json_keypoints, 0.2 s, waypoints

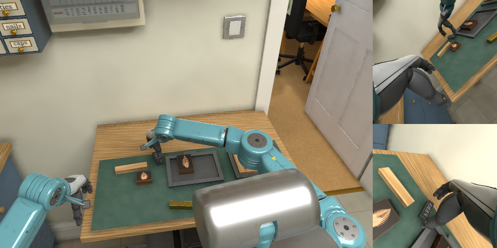R 712 -9 939, 0 0 -100, 100 -2 0, 74, tips 15 2 125, 21 91 126, 4 92 125. L 520 281 1031, 0 0 -100, -90 43 0, 89, tips 15 5 125, 21 -99 126, 4 -99 125. Camera -67 227 1729, 70 -33 -63, -45 -89 -3
{"right": {"points": [711.3, -8.9, 1059.4, 664.3, -8.5, 939.3, 758.7, -10.2, 939.5], "thumb": [15.0, 1.8, 124.8], "index": [21.1, 91.0, 125.9], "middle": [4.2, 91.5, 125.3]}, "left": {"points": [520.5, 280.8, 1151.3, 470.7, 303.9, 1031.4, 569.7, 257.2, 1031.3], "thumb": [14.7, 5.3, 124.8], "index": [20.9, -98.9, 125.7], "middle": [3.8, -99.3, 125.2]}}

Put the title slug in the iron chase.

{"right": {"points": [711.3, -8.9, 1053.4, 664.5, -8.5, 933.3, 758.5, -10.1, 933.5], "thumb": [15.2, 1.8, 124.8], "index": [21.0, 91.2, 125.9], "middle": [4.1, 91.3, 125.3]}, "left": {"points": [520.8, 280.7, 1151.6, 470.8, 303.9, 1031.7, 570.1, 257.0, 1031.5], "thumb": [14.6, 5.3, 124.8], "index": [20.8, -98.9, 125.7], "middle": [3.8, -99.1, 125.2]}}
